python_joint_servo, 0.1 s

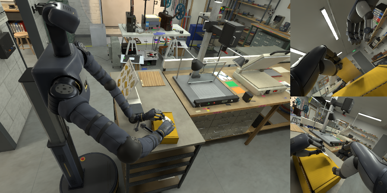R joints 75 44 -121 88 96 24 -1, 590 -120 1037, 32 50 -80, 72 43 55, 36, tips 15 22 124, 21 72 125, 4 73 125, -12 73 122, -27 75 110. L joints 33 7 -83 52 -97 -67 138, 610 -19 1009, 94 -19 -27, -25 14 -96, 0, tips 14 -44 123, 20 -53 125, 3 -52 125, -12 -46 119, -27 -48 109. Torso joints 919. Base. Camera 261 -765 1860, 20 75 -63, 98 -20 8
right.servo_j([1.301, 0.770, -2.116, 1.537, 1.681, 0.427, -0.022])
right.gripper.move(0.036)
right.move_thumb(0.015, 0.022, 0.124)
right.move_index(0.021, 0.072, 0.125)
right.move_middle(0.004, 0.073, 0.125)
right.move_ring(-0.012, 0.073, 0.122)
right.move_little(-0.027, 0.075, 0.110)
left.servo_j([0.574, 0.131, -1.440, 0.909, -1.692, -1.166, 2.404])
left.gripper.move(0.000)
left.move_thumb(0.014, -0.044, 0.123)
left.move_index(0.020, -0.053, 0.125)
left.move_middle(0.003, -0.052, 0.125)
left.move_ring(-0.012, -0.046, 0.119)
left.move_little(-0.027, -0.048, 0.109)
torso.move(0.919)
base.move(0.000, 0.000, 0.000)

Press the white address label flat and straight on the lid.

right.move_middle(0.004, 0.073, 0.126)
left.servo_j([0.570, 0.122, -1.444, 0.885, -1.694, -1.166, 2.418])
left.move_thumb(0.016, -0.072, 0.108)
left.move_index(0.019, -0.030, 0.113)
left.move_middle(0.005, -0.037, 0.115)
